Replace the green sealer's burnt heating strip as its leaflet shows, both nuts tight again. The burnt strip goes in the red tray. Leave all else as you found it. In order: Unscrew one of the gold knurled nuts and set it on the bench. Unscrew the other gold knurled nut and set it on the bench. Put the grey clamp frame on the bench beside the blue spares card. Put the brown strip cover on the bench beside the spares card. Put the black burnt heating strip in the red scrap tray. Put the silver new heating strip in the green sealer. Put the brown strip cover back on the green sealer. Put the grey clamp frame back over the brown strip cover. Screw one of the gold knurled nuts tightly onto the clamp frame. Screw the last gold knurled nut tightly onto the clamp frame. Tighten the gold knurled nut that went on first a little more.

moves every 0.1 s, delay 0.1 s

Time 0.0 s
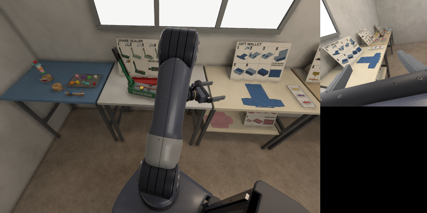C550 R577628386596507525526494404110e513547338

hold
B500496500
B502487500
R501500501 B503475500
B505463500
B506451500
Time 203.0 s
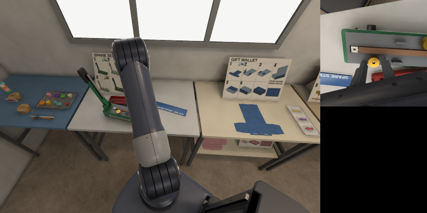C550 R462683395499600501405500470032e478557346

R501499500500445499500
R500500499500444500500
R500500499500448500481
R500500499500467500500
R500499500500489500500
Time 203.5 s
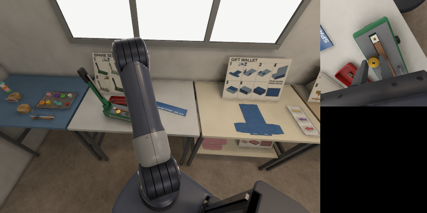C550 R462683395500600500465500406025e478557346

R500499499
R500499499500504500500
R500499499500524500500
R500499499500545500500
R501499499500555500500
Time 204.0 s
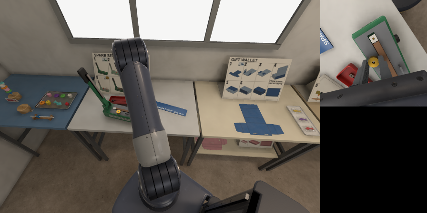C550 R462683395500600500437500423025e478557346

R501499499500557500500
R500499499500558501500
R500499500500559501500
R501499500500559500500
R501499500500558500500
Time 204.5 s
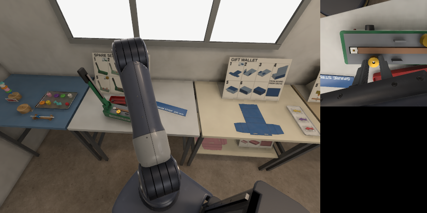C550 R462683395500600500402500518026e478558346

R501499499500558500500
R501499499500558500500
R501499499500557500500
R501500499500559501500
R501500499500559501500
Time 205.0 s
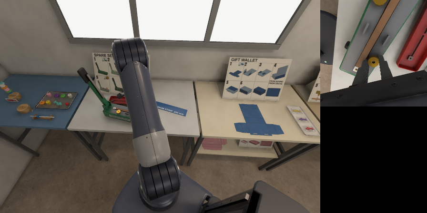C550 R462683395500600500469500595026e478557346

R501500499500554500500
R500499499500533500500
R500499499500513500500
hold
hold
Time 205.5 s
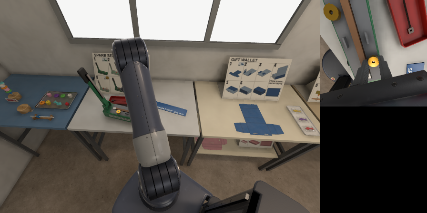C550 R462683395500600500519500598025e478557346

R500499499500523500500
R500499499500544500500
R500499499500553500500
R500499499500550500500
R500499499500531500500
